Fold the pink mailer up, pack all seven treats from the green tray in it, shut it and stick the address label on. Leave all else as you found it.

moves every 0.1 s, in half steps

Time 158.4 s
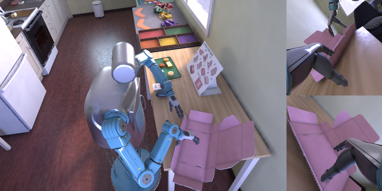C544 R542766408501600500600499509096t515488623i521601626m504606625e476746352 L533776476511594468452534581096t515512623i521396625m504393626e482711567

Le473530493
Le469534491
Le467538488
Le464542484
Le460546480
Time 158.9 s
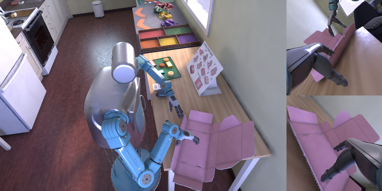C544 R542766408501600500600499509096t515488623i521601626m504606625e476746352 L533776476511594467453534581096t515512623i521396625m504393626e474720565

Le459550473
Le455556465
Le454560457
Le455562447
Le457562437
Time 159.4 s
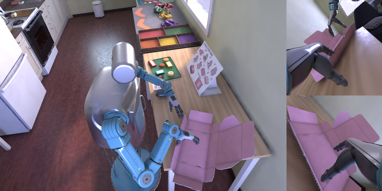C544 R542766408501600500600499509096t515488623i521601626m504606625e476746352 L533776476511594467453534581096t515512623i521396625m504393626e462735555

Le459560429
Le466556422
Le471552414
Le478548409
Le488534428
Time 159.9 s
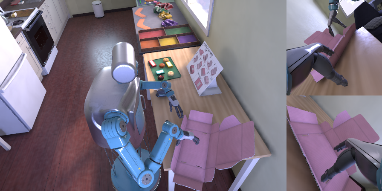C544 R542766408501600500600499509096t515488623i521601626m504606625e476746352 L533776476511594467453534581096t515512623i521396625m504393626e452750533

hold
hold
hold
hold
hold
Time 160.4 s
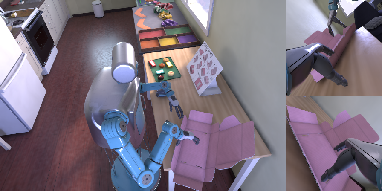C544 R542766408501600500600499509096t515488623i521601626m504606625e476746352 L533776476511594468452534581096t515512623i521396625m504393626e452751529

Re493508513
Re478524538
Re466534557
Re463534566
Re462528572
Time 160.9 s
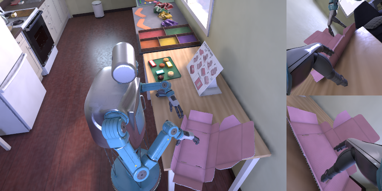C544 R542766408501600500600499509096t515488623i521601626m504606625e470752362 L533776476511594468452534581096t515512623i521396625m504393626e452751529

Re466522573
Re478512552
Re492504521
hold
hold
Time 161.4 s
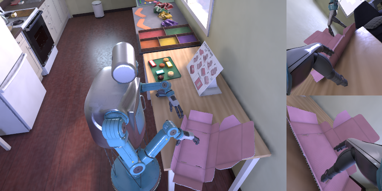C544 R542766408501600500600499509096t515488623i521601626m504606625e465755373 L533776476511594468452534581096t515512623i521396625m504393626e452751529

hold
hold
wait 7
R518488462e525486456 L516476482511484507500t500488502i500505501m500506500
R534478431500498502500e535478433 L532450463521466512500t500483502i500511501m500511500e543520454
R528482445 L539438454525458513500t500483501i500510500m500511499e561524434
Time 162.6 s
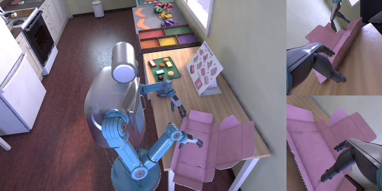C544 R546763399500600500599500510096t515488623i521601626m504606625e469753365 L538769471510597479438523576082t515500625i521405627m504401626e456753525

R510492481 L535444452525456515500m500511500e576520428
L529464441522452518500i500506499m500510500e583510437
L524486426520450520500t500494500i500501500m500503500e586498445
L519498416518448520500t500487500i500507501m500504500e591490443
L515504417516450518500t500499500i500503500m500504500e591484443
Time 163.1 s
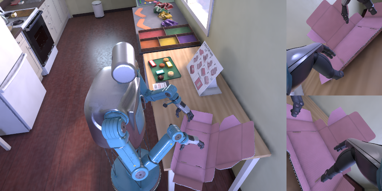C544 R547763398500600500599500510096t515488623i521601626m504606625e470752364 L543763453496600500409497542060t515487624i521412626m504411625e478755507

R500500500 L508524449511470511500t500498500i500502500m500502500e558484484
L502546484504490504500t500506500i500501499m500503500e523488531
L498560502m500501500e501494548
L500558502t500498500m500503500e490500533
L502536500t500495500i500505500m500505500
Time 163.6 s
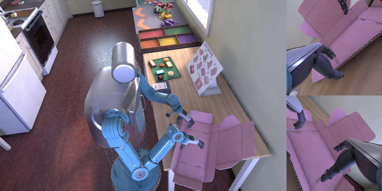C544 R547763398500600500599500510096t515488623i521601626m504606625e470752364 L544776449493600503406492534060t515489624i521414625m504415625e486752511

L500512500t500495500i500506500m500505500
Lt500496500m500505500
Lt500496500i500505500m500505500
Li501505500m500505500
Lt500497500m500505500
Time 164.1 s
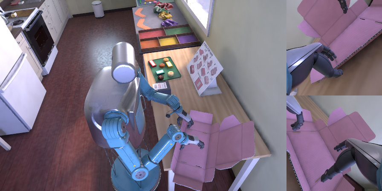C544 R547763398500600500599500510096t515488623i521601626m504606625e470752364 L544776449493600503406492534045t515483624i521423625m504423625e485753511

Lt500496500i500505500m500505500
Li500505500m500505500
Lt500496500m500505500
Lt500496500i500504500m500505500
Lt500496500i500504500m500505500
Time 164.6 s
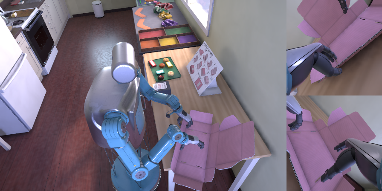C544 R547763398500600500599500510096t515488623i521601626m504606625e470752364 L544776449493600503406492534033t516478624i521429625m504430625e485753511

Lt500496500i500504500m500505500
Lt499496500i500504500m500505500
Lt499496500i500504500m500505500
Lt500495500i500504500m500505500
Lt500495500i500504500m500505500
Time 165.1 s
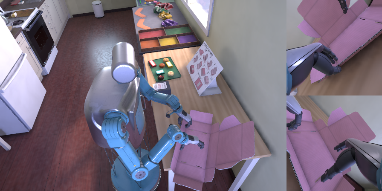C544 R547763398500600500599500510096t515488623i521601626m504606625e470752364 L544776449493600503406492534021t515472625i521435625m504438625e485753511

Lt500495500i500504500m500505500
Lt500495500i500505500m500505500
Lt500495500i500505500m500505500
Lt500495500i500505500m500506500
Lt500495500i500505500m500506500
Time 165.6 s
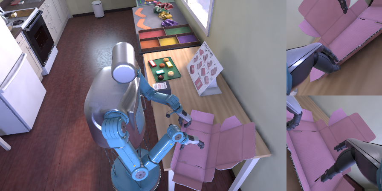C544 R547763398500600500599500510096t515488623i521601626m504606625e470752364 L544776449493600503406492534007t515466625i521442625m504446626e485753511

Lt500494500i500505500m500505500
Lt500499500i500505500m500501500
Li500505500m500501499
Lt501489496i499505498m500506497
Lt502479492i499510495m500509496
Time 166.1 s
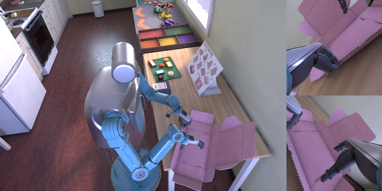C544 R547763398500600500599500510096t515488623i521601626m504606625e470752364 L544776449493600503406492534001t515464625i521448625m504447626e485753511

Lt503472488i499514492m501511494
hold
L500502500
hold
L498500502500498500500i496512494
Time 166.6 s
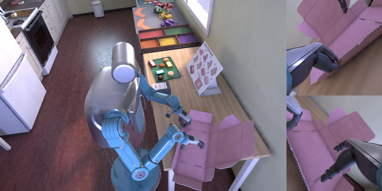C544 R547763398500600500599500510096t515488623i521601626m504606625e470752364 L544776449493600503406493534000t516462624i524449624m505449625e485753511

L493500505500494500500
L487500509500492500500
L483500512500490500500
L480502516500488502500
L480502518500488500500
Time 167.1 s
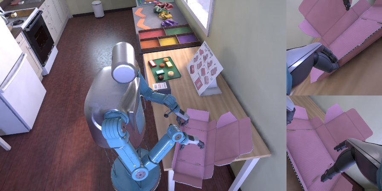C544 R547763398500600500599500510096t515488623i521601626m504606625e470752364 L540776452493600502404493526000t515461624i521449624m505448625e481754512

L478502518500488500500
L472502519502486502500
L468502521502486502500
L468502519500488500500
L472502517500490500500
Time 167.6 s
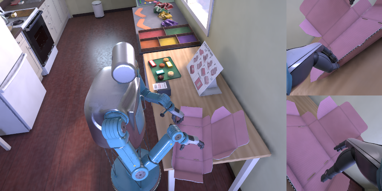C544 R547763398500600500599500510096t515488623i521601626m504606625e470752364 L532776457493600501401493515000t515461624i521449624m505448625e473755515

L476502514500492502500
L483500508500494502500
hold
hold
hold
L496502498500496500500
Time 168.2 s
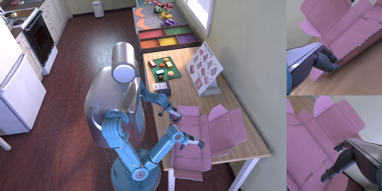C544 R547763398500600500599500510096t515488623i521601626m504606625e470752364 L530776459493600501401493511000t515461624i521449624m505448625e470755516

L492502495500492500500
L491502493500492500500
L492502495500494502500t503481493i499509496m499509496
L494502497500502502500t501494498i500503499m500503499
L494502499500510500500t500501500i500499500m501500500
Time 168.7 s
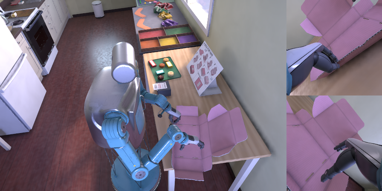C544 R547763398500600500599500510096t515488623i521601626m504606625e470752364 L528776458493600500401493507000t515462624i521449624m504448626e469756514

L494502499500510500500t500501500i500498500m501499500
L494502499t500501500i500498500m500497500
L498500500t500501500i500497500m500497500
L500494502t500501499m500497500
L502478514501500506500t500508500i500491501m500490500
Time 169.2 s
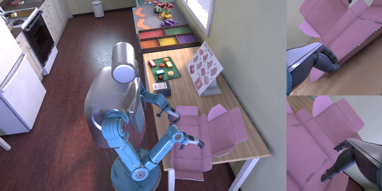C544 R547763398500600500599500510096t515488623i521601626m504606625e470752364 L527776458493600501401493512005t515465624i521446624m506444626e468755516

L505460529503500512500t500513500i500486501m500486500
L506452535502500514500t500517501i500481501m499486500
R501502506498504500500 L508458537501502512500t500518500i500480500m499484500
R499514532494524499500e511502527 L508476537492516499500t500519500i500480500m499482500e503488547
R498522558490542499500e526500541 L506492537483532486500t500517500i500483500m499481500
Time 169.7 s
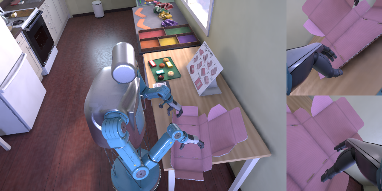C544 R547764401500600498600500503096t515488623i521601626m504606625e470752366 L528766466485599500402485517050t515487625i521421625m505423626e474754519

R499514548492532499500e525498531 L504502537480540480500t500511500
R498504518496512500500 L504504535478540478500
L505502531478540478500
R500500498 L503502530479540476500
L498508522480540476500
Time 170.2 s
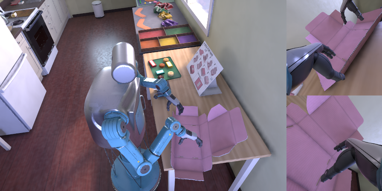C544 R546766407500600494599499488096t515488623i521601626m504606625e474752370 L530767474501599486413508549073t515497625i521410625m504410626e461742546

L489516507485540474500
L486518497487540472500
L486518497489538475500
L492512499492524483500
hold
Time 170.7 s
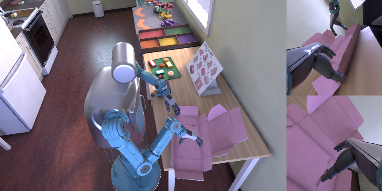C544 R547766407500600494599499489096t515488623i521601626m504606625e474752370 L528771475516594470441533574073t515498625i521410625m504410625e458729560

hold
hold
R496528500500502500500e490500485 L504500500500502500500
R494562501500504500500e476504481 L506498501500504500500
R494594501e461510486
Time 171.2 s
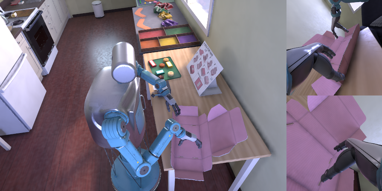C544 R546772407500600494599500487096t515488623i521601626m504606625e471752368 L528771475515594469443534575073t515498625i521410625m504410625e459728561

R496604502e459512492 L504506498502500500500
R496578502e472508495 L519544492508492497500
R498542502 L536576486513486495500t501498500i500501500m500501500
R500524500 L542552486508494497500t501495500i500504500m500502499
R498520498 L543506491504510498500t500498500i500503500m500502500
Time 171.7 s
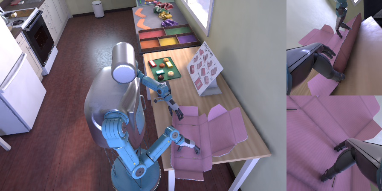C544 R545789407501600494599499487096t515488623i521601626m504605625e465754367 L535781473519595476440531574070t515496624i521411625m504410625e461737552

Ri501505498m500501500 L546486487502530498500t500496500i500506500m500505500
Ri501506498 L546486481500542500500t500501500i500505500m500508500e600472509
Ri501507498 L543486470500548500500i500505500m500511500
Ri501507498m501501501 L533486455500550500500i500505500m500505500
Rm501502501 L520488442498548500500i500505500m500504500
